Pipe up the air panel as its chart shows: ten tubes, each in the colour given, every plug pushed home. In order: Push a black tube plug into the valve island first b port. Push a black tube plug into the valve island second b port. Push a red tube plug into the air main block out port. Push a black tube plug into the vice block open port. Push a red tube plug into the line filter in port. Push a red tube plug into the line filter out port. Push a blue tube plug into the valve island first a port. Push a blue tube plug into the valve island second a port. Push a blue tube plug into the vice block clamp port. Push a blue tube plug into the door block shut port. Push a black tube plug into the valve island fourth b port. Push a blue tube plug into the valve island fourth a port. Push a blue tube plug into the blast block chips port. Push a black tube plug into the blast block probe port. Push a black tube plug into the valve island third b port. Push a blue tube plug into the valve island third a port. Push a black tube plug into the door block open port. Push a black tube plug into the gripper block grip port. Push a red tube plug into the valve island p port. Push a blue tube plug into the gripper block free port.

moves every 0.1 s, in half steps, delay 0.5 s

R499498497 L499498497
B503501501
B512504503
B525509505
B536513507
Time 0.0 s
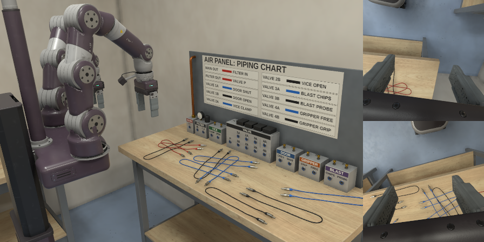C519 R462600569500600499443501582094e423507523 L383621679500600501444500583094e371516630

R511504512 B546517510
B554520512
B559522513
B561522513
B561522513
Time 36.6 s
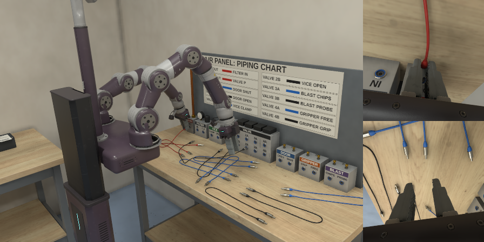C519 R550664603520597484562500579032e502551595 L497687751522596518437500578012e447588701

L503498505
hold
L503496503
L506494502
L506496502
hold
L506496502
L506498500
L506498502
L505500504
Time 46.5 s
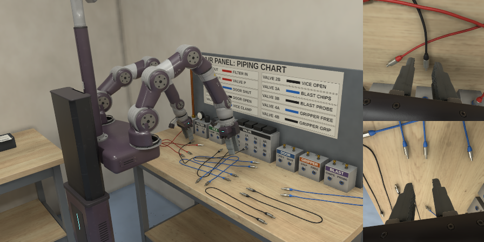C519 R551664603520597484562500579032e502551595 L501687711524596516445500583032e455573682

L501510503
L500510500
hold
hold
hold
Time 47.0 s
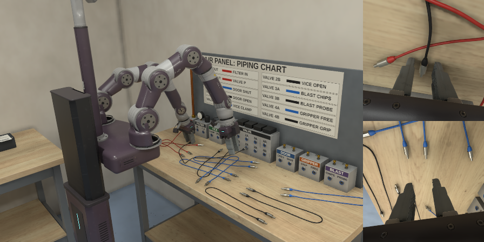C519 R551664603520597484562500579032e502551595 L503693713522596520433500574032e457580682

L497502497500500500469
L495502496
hold
hold
hold
hold
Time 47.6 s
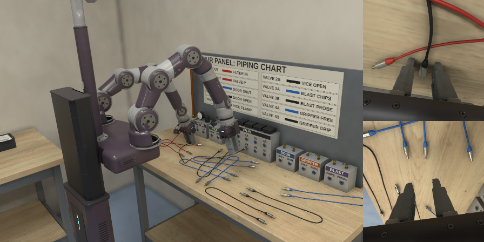C519 R551664603520597484562500579032e502551595 L503695714522596520433500574031e458582682

hold
L498482499
L501464496
L514454490500502500500
L524458483
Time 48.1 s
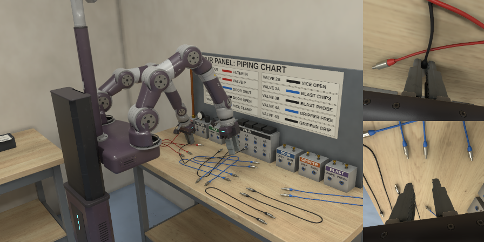C519 R551665602520597484562500579032e502551595 L503695713522596520433500574011e458582682

L537466476500502500500
L550470470500504500500
L562476463500504500500
L572480458500504500500
L571488462501504498500
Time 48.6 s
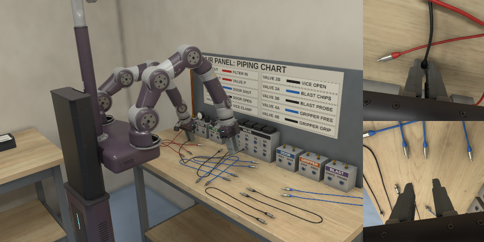C519 R551664603520597484562500579032e502551595 L505689712522596520433500574011e457577681

L564496470501504498500
L552506481
L540514492
L527520502
L518522508
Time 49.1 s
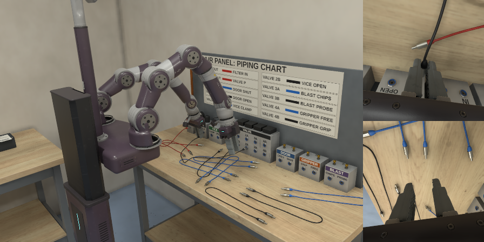C519 R551664603520597484562500579032e502551595 L519682704522596519435499576011e462577674

L506514506
hold
hold
hold
hold
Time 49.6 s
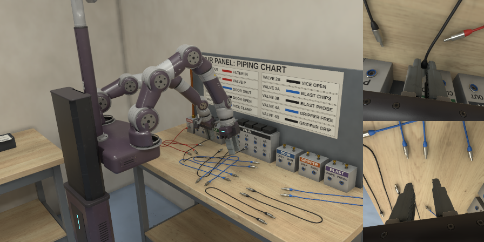C519 R551665603520597484562500579032e502551595 L533684700522596519437499577011e467588670

L499498502
hold
hold
hold
L501496503498502499500
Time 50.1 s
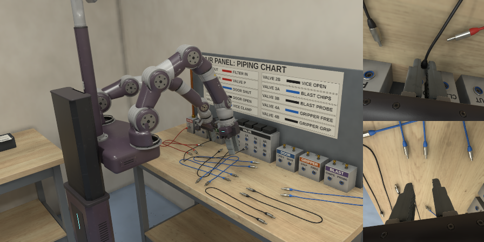C519 R551664602520597484562500579032e502551595 L534686700523596519437500577011e468590670

L507494504
L508496507
L508498507
L508498509
L508498509
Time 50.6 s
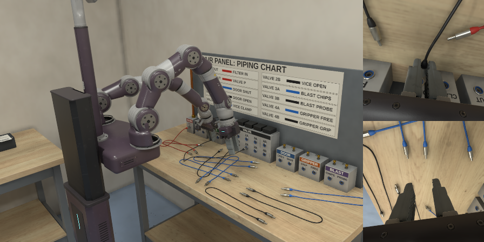C519 R551665603520597484562500579032e502551595 L534686701523596519437500577011e468591671

L506498506
hold
hold
L508496509
L513496513503500497500
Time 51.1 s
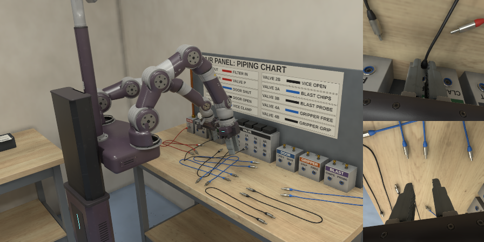C519 R551665603520597484562500579032e502551595 L537686702522596518437500578011e468594672

L517496514504500495500
L518496516
hold
hold
L504496506
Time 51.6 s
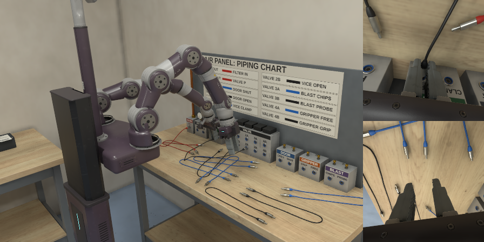C519 R551664602520597484562500579032e502551595 L538686703522596518437500578011e469596672

L501496503501498496500
L496496499501500498500
L493496496500500500500
hold
L493496496
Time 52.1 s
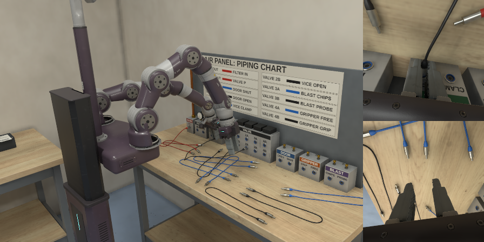C519 R550664602520597484562500579032e502551595 L539686704522596518437500578011e469600673

hold
hold
L496496499500500500500
hold
hold
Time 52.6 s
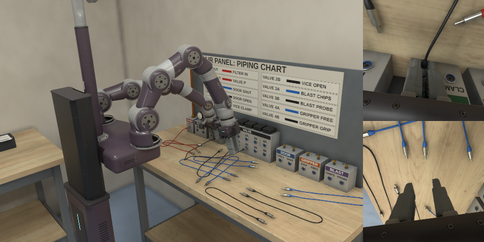C519 R551665603519597484562500579032e502551595 L539686704523596518437500578011e469597672

hold
L496498499
hold
hold
hold
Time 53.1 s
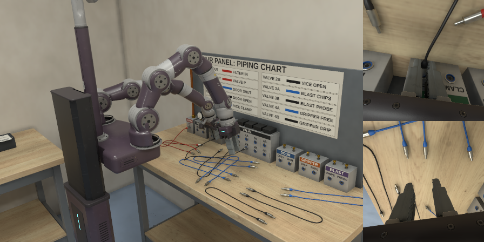C519 R551664603520597484562500579032e502551595 L539686704523596518437500578011e469597672

L496498499500500500520
hold
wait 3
L490488497
L480472489
L473462485500508500500
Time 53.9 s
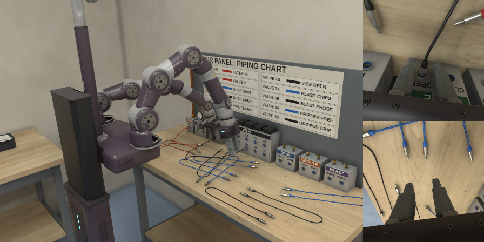C519 R551664602520597484562500579032e502551595 L539686704523596518437500578031e469598672

L469464486499518502500
L465472491499526502500
L462480494498532499500
L456488499498540499500
L449494501500546500500
L441500500499554502500
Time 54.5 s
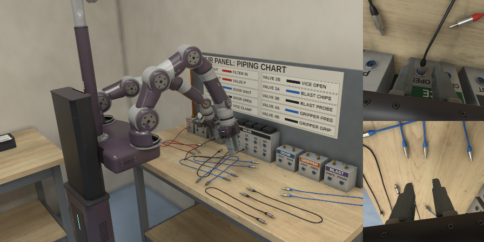C519 R551665603519597484562500579032e502551595 L536682702524595518439500579031e467590671

L437506501499560502500
L439514501498558499500
L447518502498548499500
L461520502500534500500
L477522501500524500500
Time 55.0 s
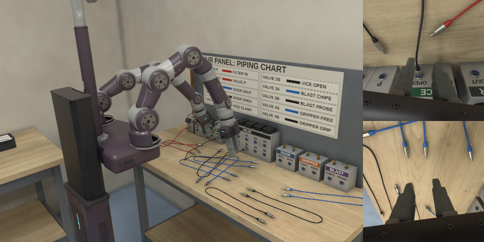C519 R551665603519597484562500579032e502551595 L526678701528595510467500594031e462577674

L487518500
L494508498500504500500
hold
hold
L498500499500502500500
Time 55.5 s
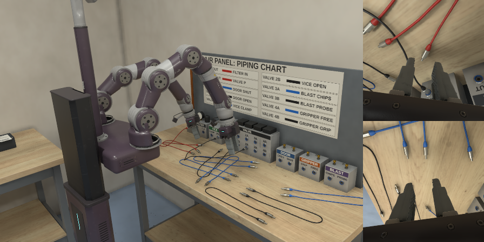C519 R551664603520597484562500579032e502551595 L512682701529595496512500599031e456575680

L503514503500510500500
L511528506500516500500
L511534506499516502500
L510532503500512500500
L506526502
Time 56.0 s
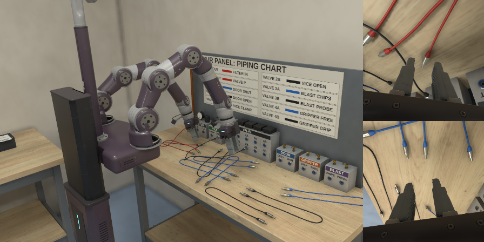C519 R551664603520597484562500579032e502551595 L511684701529595495517500598031e456576681

L502518501503502499500
L498512499
L499508497500500500500
L498504499
hold
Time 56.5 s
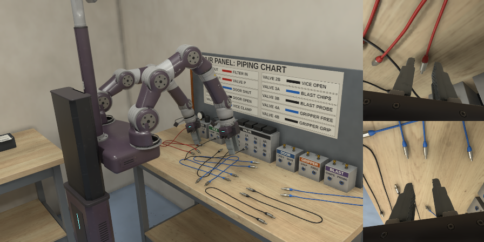C519 R551665603520597484562500579032e502551595 L514691702527596491528501596031e458585683

hold
L498502499500500500469
hold
hold
hold
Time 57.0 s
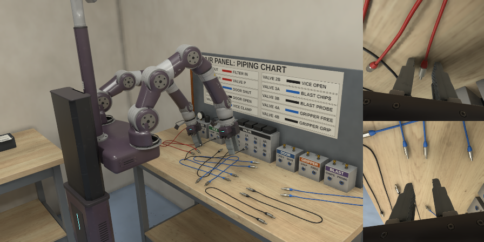C519 R551664602520597484562500579032e502551595 L514695702527596492529500596031e459588684

hold
hold
hold
hold
L495482503
L494462506498498499500
